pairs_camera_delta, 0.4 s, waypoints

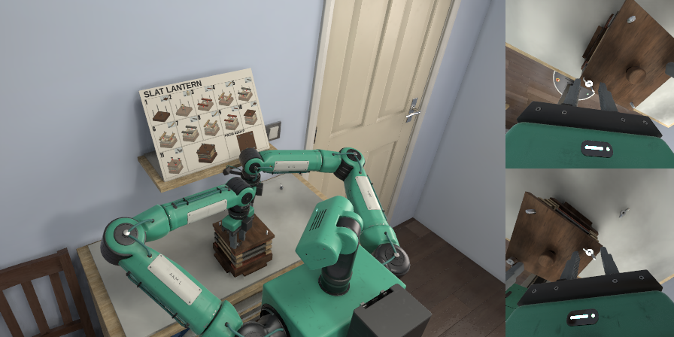R -13 146 1478, -4 82 58, 17 -56 81, 41. L -49 239 1343, -4 82 58, 60 -44 67, 36. Base. Camera 1139, 4 -81 -58

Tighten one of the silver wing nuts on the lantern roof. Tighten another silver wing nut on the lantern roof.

R: position x=+0 y=+0 z=+1 rotation rx=+0.6 ry=-3.3 rz=-2.5 grip=-32 | L: position x=+0 y=+0 z=+0 rotation rx=+0.0 ry=-3.1 rz=-2.3 grip=-26 | base forward=+0 left=+0 turn_left=+0.0
